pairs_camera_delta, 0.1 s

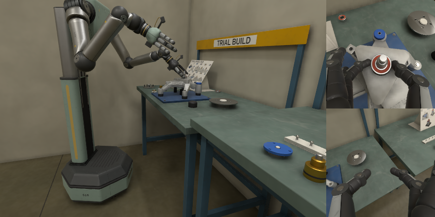R 51 -288 897, 84 55 6, -11 28 -95, 40, tips 0 -30 144, 23 103 129, 0 28 146, -23 99 133. L 156 -248 1399, 68 73 8, -20 28 -94, 40, tips 0 31 145, 23 -78 145, 0 -27 146, -23 -78 145. Base. Camera 1088, 1 -96 -28

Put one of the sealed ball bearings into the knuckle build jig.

R: position x=+0 y=+0 z=+0 grip=+1 thumb thumb_x=+0 thumb_y=-1 thumb_z=+0 index index_x=+0 index_y=+0 index_z=+0 middle middle_x=+0 middle_y=+0 middle_z=+0 ring ring_x=+0 ring_y=+4 ring_z=-4 | L: position x=+0 y=+0 z=+0 grip=-1 thumb thumb_x=+0 thumb_y=-1 thumb_z=+0 index index_x=+0 index_y=+0 index_z=+0 middle middle_x=+0 middle_y=+0 middle_z=+0 ring ring_x=+0 ring_y=+0 ring_z=+0 | base forward=+0 left=+0 turn_left=+0.0
